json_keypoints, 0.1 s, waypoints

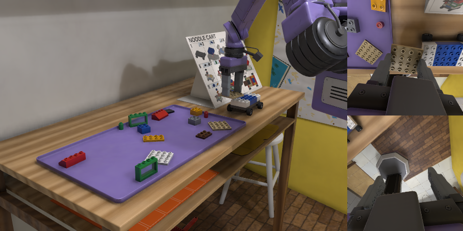R 401 -257 303, 0 0 -100, 0 -100 0, 94. L 511 101 100, -1 1 -100, 23 -97 -1, 57. Camera -408 861 424, 82 -47 -34, -49 -87 0
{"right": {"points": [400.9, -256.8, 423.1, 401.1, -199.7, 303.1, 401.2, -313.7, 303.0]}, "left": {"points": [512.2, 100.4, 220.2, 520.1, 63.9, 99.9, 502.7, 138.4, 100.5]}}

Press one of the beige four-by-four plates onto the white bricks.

{"right": {"points": [401.7, -256.7, 422.6, 401.8, -199.5, 302.7, 402.0, -313.5, 302.5]}, "left": {"points": [531.5, 38.8, 215.4, 544.1, 8.3, 95.3, 519.0, 70.0, 95.4]}}
